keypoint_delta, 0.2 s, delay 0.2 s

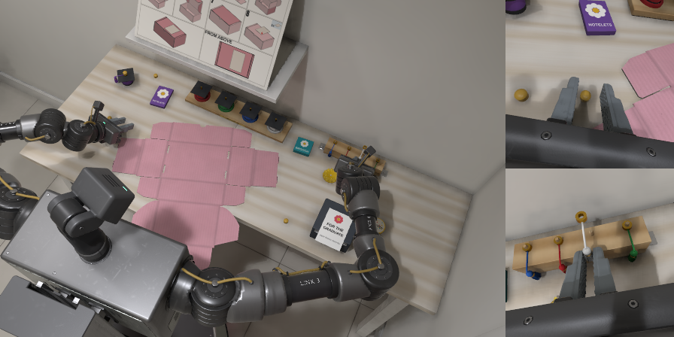R 371 1294 755, 34 64 68, 89 0 -45, 11. L -394 1320 906, 49 60 63, 79 0 -61, 28. Camera 2138, 2 87 49, 100 -3 0

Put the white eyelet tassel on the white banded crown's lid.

R440483518509500496490500505 L500500500500500500500500500
